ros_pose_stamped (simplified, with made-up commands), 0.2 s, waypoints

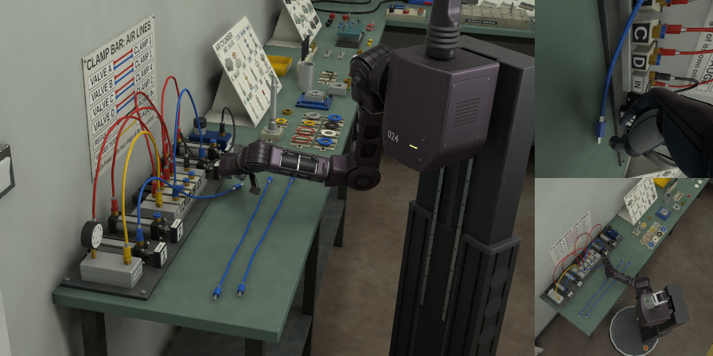R 210 -528 39, -55 -50 -66, 70 -72 -4, 10, tips 13 23 104, 13 55 105, 6 36 62, -8 34 55, -18 32 50. Base. Camera 1131 990 924, -50 -74 -45, -84 55 3
pose: {position: {x: 0.2102, y: -0.5278, z: 0.0389}, orientation: {x: 0.842, y: 0.350, z: -0.386, w: 0.139}}
gripper: {position: 0.0101}
thumb: {thumb_x: 0.0128, thumb_y: 0.0232, thumb_z: 0.1044}
index: {index_x: 0.0125, index_y: 0.0555, index_z: 0.1055}
middle: {middle_x: 0.0056, middle_y: 0.0363, middle_z: 0.0622}
ring: {ring_x: -0.0081, ring_y: 0.0339, ring_z: 0.0554}
little: {little_x: -0.0181, little_y: 0.0325, little_z: 0.0500}
base: {forward: 0.0000, left: 0.0000, turn_left: 0.000}

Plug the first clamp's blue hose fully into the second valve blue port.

pose: {position: {x: 0.2085, y: -0.5285, z: 0.0204}, orientation: {x: 0.850, y: 0.335, z: -0.384, w: 0.133}}
gripper: {position: 0.0114}
thumb: {thumb_x: 0.0130, thumb_y: 0.0226, thumb_z: 0.1044}
index: {index_x: 0.0130, index_y: 0.0558, index_z: 0.1056}
middle: {middle_x: 0.0052, middle_y: 0.0367, middle_z: 0.0623}
ring: {ring_x: -0.0081, ring_y: 0.0340, ring_z: 0.0556}
little: {little_x: -0.0180, little_y: 0.0325, little_z: 0.0501}
